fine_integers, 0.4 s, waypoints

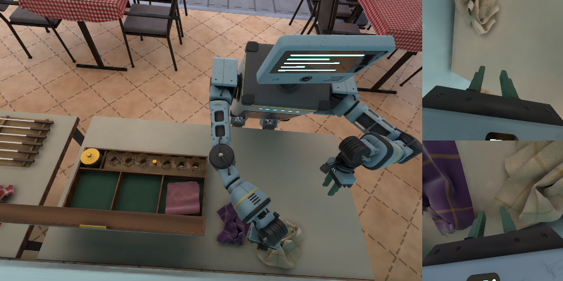R 665 -55 34, 7 -2 -100, 26 97 0, 32. L 469 200 198, 35 0 -94, -93 -9 -34, 34. Base. Camera 772 -302 1022, -50 3 -86, -6 100 6
66493,-5451,3450,3973,30472,-173,3224,46881,19954,19837,-21292,19368,-3759,3400,0,0,0

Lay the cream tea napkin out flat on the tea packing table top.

67594,-5498,1592,3242,30900,-100,4224,46881,19923,19839,-21283,19382,-3752,3400,-11,11,0
